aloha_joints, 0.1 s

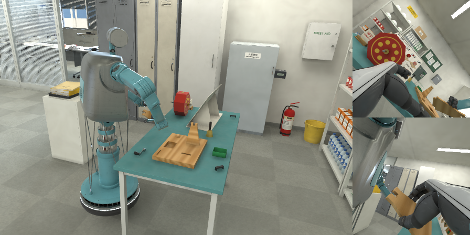R joints -39 94 -15 110 17 64 47, 250 -258 158, -5 82 -56, 47 52 71, 51, tips 15 12 125, 22 76 125, 4 80 125. L joints 28 43 -63 81 0 52 129, 387 91 111, -33 -93 13, -94 32 -9, 96, tips 15 12 123, 21 -106 124, 4 -106 125. Torso joints 300. Base. Camera -320 -1682 756, 44 82 -37, 89 -45 4
[0.487, 0.758, -1.091, 1.418, -0.003, 0.899, 2.246, 1.00, 0.015, 0.012, 0.123, 0.021, -0.106, 0.124, 0.004, -0.106, 0.125, -0.676, 1.639, -0.256, 1.927, 0.300, 1.109, 0.823, 0.53, 0.015, 0.012, 0.125, 0.022, 0.076, 0.125, 0.004, 0.080, 0.125, 0.300, 0.000, 0.000, 0.000]

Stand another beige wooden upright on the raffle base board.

[0.487, 0.758, -1.091, 1.417, -0.003, 0.899, 2.246, 1.00, 0.015, 0.012, 0.123, 0.021, -0.106, 0.124, 0.004, -0.106, 0.125, -0.669, 1.670, -0.374, 1.908, 0.479, 1.197, 0.754, 0.37, 0.016, 0.039, 0.120, 0.021, 0.060, 0.122, 0.004, 0.070, 0.123, 0.300, 0.000, 0.000, 0.000]
